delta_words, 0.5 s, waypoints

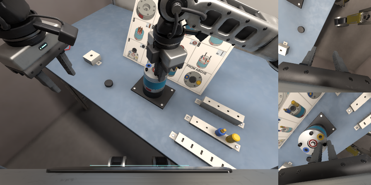R 66 304 263, 0 100 0, 40 0 -92, 17. L -199 252 204, 0 100 0, -36 0 -93, 50. Base. Head 0 57. Camera 447, 0 84 54, 100 0 0

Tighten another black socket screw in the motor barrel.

R up 16 away 1 ccw 5 L right 0 B500500500 E500500
